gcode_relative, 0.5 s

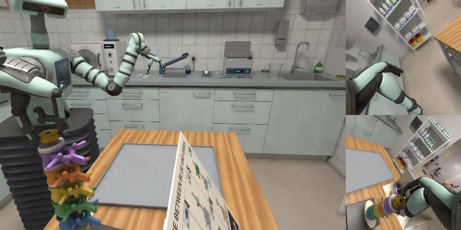R 270 -667 1160, 0 0 -100, 100 7 0, 13, tips 6 21 104, 20 56 105, 5 38 58. L 535 167 1108, 0 0 -100, -100 0 0, 81, tips 13 10 103, 18 -89 104, 3 -90 105. Base. Camera 417 -988 1305, 17 91 -37, 98 -19 -1

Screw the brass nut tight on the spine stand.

T1 G91 G1 X0.0 Y0.0 Z0.0 A0.0 B0.0 C0.0 S19.0
T1 M100 (thumb) -8.4 -12.6 1.9
T1 M100 (index) 4.5 13.3 3.1
